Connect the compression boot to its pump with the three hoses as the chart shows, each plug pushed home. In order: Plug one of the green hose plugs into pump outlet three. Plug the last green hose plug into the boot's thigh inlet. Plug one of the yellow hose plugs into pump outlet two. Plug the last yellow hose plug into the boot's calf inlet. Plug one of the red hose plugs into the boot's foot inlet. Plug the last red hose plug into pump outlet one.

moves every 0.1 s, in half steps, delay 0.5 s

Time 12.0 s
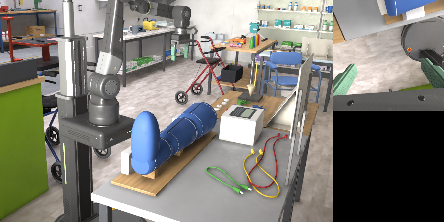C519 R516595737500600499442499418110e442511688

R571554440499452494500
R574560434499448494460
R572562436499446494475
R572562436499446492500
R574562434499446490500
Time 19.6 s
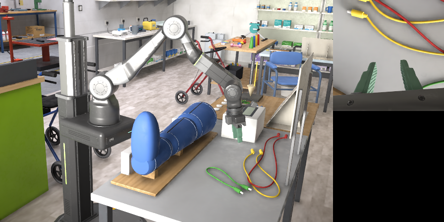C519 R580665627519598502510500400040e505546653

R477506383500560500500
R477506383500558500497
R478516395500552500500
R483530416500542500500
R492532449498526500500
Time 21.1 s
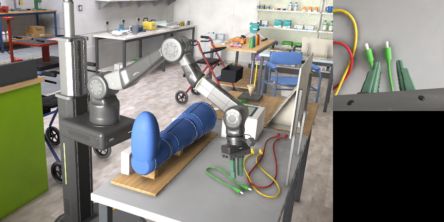C519 R569675565509599486417500444026e507564624

R536536516500488500500
R533538512498490498500
R519536506498494498500
R506528501
R500518498
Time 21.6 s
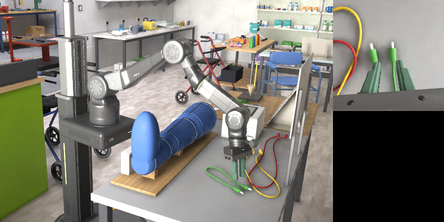C519 R573679567510599486420499440026e511569625

R498512498
hold
hold
R498498500500500500474
hold
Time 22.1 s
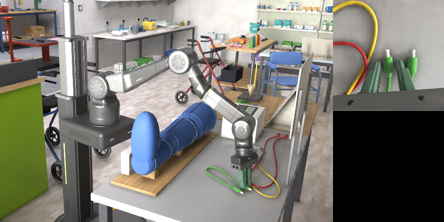C519 R579688569511598486424499435026e515577625

hold
hold
hold
hold
R500498502500500500511
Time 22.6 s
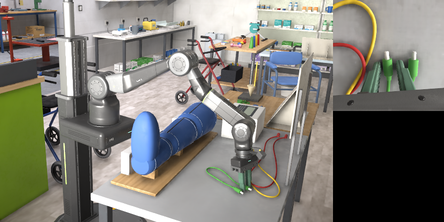C519 R579690569511598486424499435017e515578625

hold
hold
hold
hold
R498498500
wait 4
R498492502
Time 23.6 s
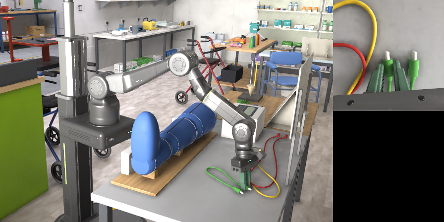C519 R580690569511598486424499435015e515578625

R498484500498500498500
R496470500494500495500
R490454499491502493500
R474456495485508488500
R453476489480516484500
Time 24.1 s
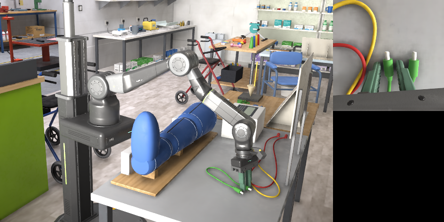C519 R580689569511598486424499435026e515578625

R449500484480518484500
R466518482485512488500
R486530484491506493500
R500532486496504498500
R503526490
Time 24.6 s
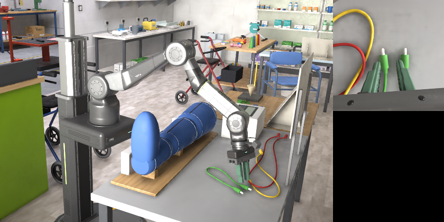C519 R574681567518595474420499440026e510565628

R503516494
R502508498
R500502500
hold
R498498500500500500474
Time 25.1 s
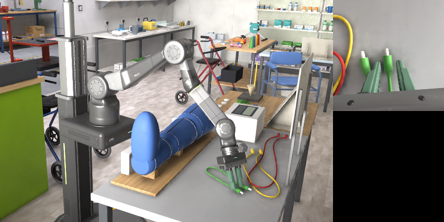C519 R570688563522592466416500446026e510568625

hold
hold
hold
hold
hold
hold
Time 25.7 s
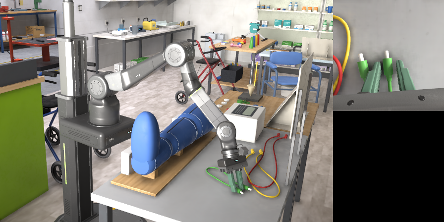C519 R571689562522592466416500446026e510569625

hold
R496478504500498500500
R493452507498496498500
R486420515498494498500
R482398518500492500500
R482384520500490500500
R482382520500490500500
R479380522500492500500
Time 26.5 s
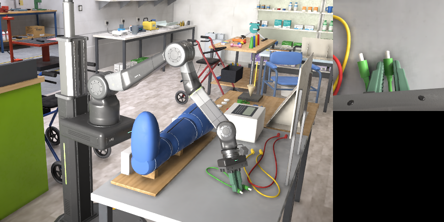C519 R570686563522591466417500445015e509565626

R479380524500490500500
R479384530500488500500
R480386534500490500500
R478386536498488500500
R478386536498486500500
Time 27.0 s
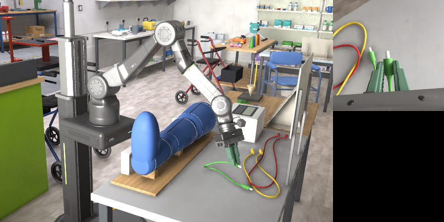C519 R566657568526591467422500438015e495543634

R481388542500486500500
R484392551500486500500
R484390555498486498500
R484388555498484498500
R480388552500484498500
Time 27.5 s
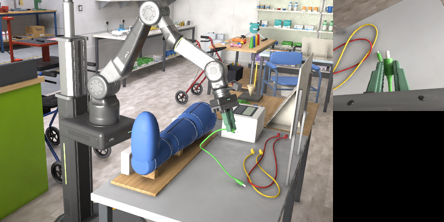C519 R561626576530590469429500430015e478526645

R478390548500486500500
R480392550500486500500
R482394554500484498500
R488400567500484498500
R495410582500486498500
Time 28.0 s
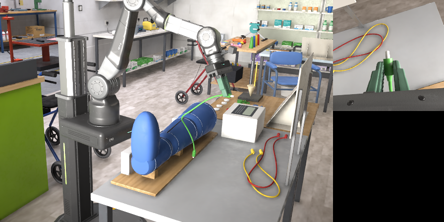C519 R556595590536589472440499420015e460515657

R503424595498486498500
R508438606498486498500
R511458612500488500500
R517474615500490500500
R523486617500492498500
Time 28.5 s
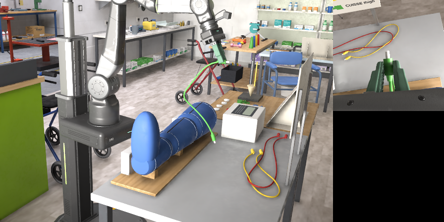C519 R552567606540589477451500413015e446511665

R527492618502492498500
R529492616502492498500
R529492614500492498500
R525496616500492498500
R523498617500492498500
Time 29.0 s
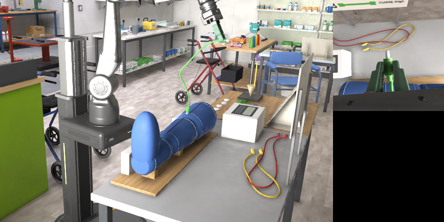C519 R555555633543588480461499408015e441510670

R525498618502492498500
R527498616502492500500
R528504612500494500500
R530514604500496500500
R534526592
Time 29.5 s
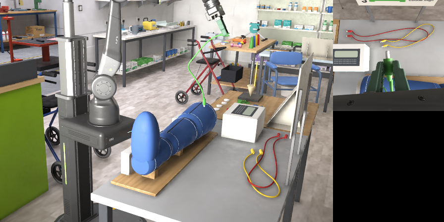C519 R564553668546587483468499405015e446511676

R536536576502500500500
R535544560502502500500
R533550548502504500500
R534552540502506502500
R534554536502506502500
